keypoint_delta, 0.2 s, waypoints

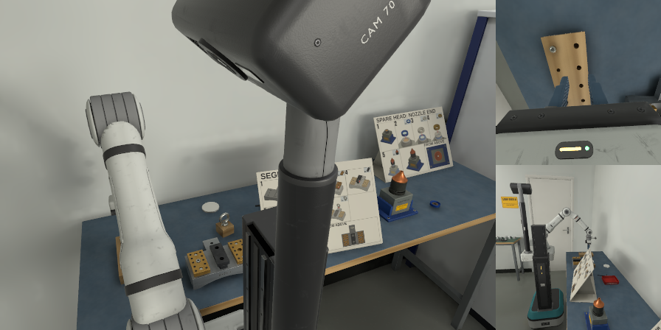R -372 693 867, -1 100 1, 94 0 34, 31. Base. Camera 806, 0 47 88, 100 0 0

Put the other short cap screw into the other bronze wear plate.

R493501502505501492498500507
